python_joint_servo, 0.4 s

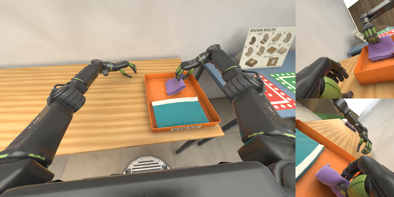R joints 77 32 -64 28 121 -97 -92, 578 -268 95, -7 28 -96, 1 96 28, 8, tips 19 39 123, 21 63 126, 4 62 125, -13 57 121, -28 58 109. L joints 73 12 -67 22 139 -64 -78, 670 49 85, 4 -58 -81, -40 74 -55, 31, tips 15 -24 124, 21 -70 125, 4 -70 125, -13 -70 122, -28 -73 109. Torso joints 366. Base. Head -5 52. Camera 100 -8 527, 61 -5 -79, -9 -100 0
right.servo_j([1.341, 0.557, -1.125, 0.489, 2.116, -1.691, -1.612])
right.gripper.move(0.008)
right.move_thumb(0.019, 0.039, 0.123)
right.move_index(0.021, 0.063, 0.126)
right.move_middle(0.004, 0.062, 0.125)
right.move_ring(-0.013, 0.057, 0.121)
right.move_little(-0.028, 0.058, 0.109)
left.servo_j([1.269, 0.214, -1.163, 0.388, 2.427, -1.108, -1.364])
left.gripper.move(0.031)
left.move_thumb(0.015, -0.024, 0.124)
left.move_index(0.021, -0.070, 0.125)
left.move_middle(0.004, -0.070, 0.125)
left.move_ring(-0.013, -0.070, 0.122)
left.move_little(-0.028, -0.073, 0.109)
torso.move(0.366)
base.move(0.000, 0.000, 0.000)
head.move(-0.089, 0.906)

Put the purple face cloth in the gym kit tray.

right.servo_j([1.337, 0.549, -1.147, 0.457, 2.069, -1.683, -1.646])
right.gripper.move(0.000)
right.move_thumb(0.017, 0.053, 0.117)
right.move_index(0.020, 0.050, 0.121)
right.move_middle(0.004, 0.056, 0.123)
right.move_ring(-0.013, 0.056, 0.121)
left.servo_j([1.269, 0.214, -1.163, 0.389, 2.427, -1.108, -1.363])
left.move_index(0.021, -0.069, 0.125)
left.move_middle(0.004, -0.071, 0.125)
left.move_ring(-0.013, -0.071, 0.122)
